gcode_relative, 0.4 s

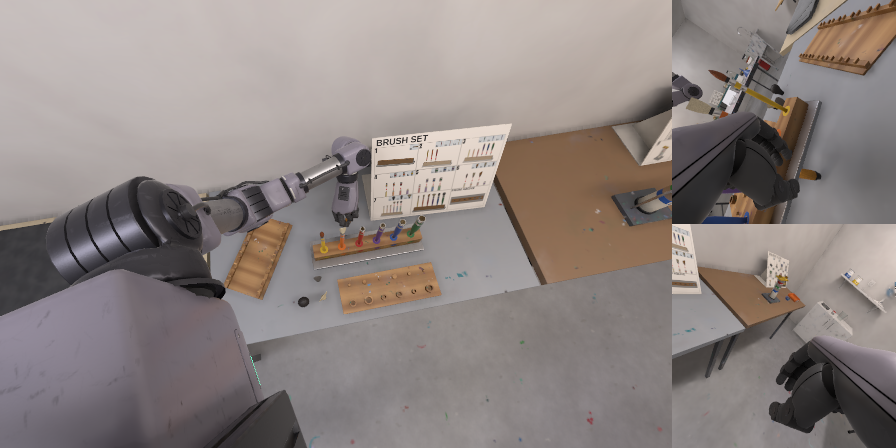R 440 -311 1120, 0 1 -100, 100 0 0, 24, tips 15 27 124, 22 66 125, 5 66 125, -11 40 66, -27 38 60. L 376 360 860, 22 -23 -95, 73 69 0, 27, tips 15 -26 124, 22 -68 126, 5 -68 125, -11 -40 66, -27 -38 59. Base. Head 64 68. Camera 185 51 1684, 16 34 -93, 90 -44 0

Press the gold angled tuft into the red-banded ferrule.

T1 G91 G1 X0.0 Y0.0 Z0.0 A0.0 B0.0 C0.0 S23.9
T2 G91 G1 X0.1 Y0.2 Z-7.6 A0.1 B0.4 C-0.6 S27.3
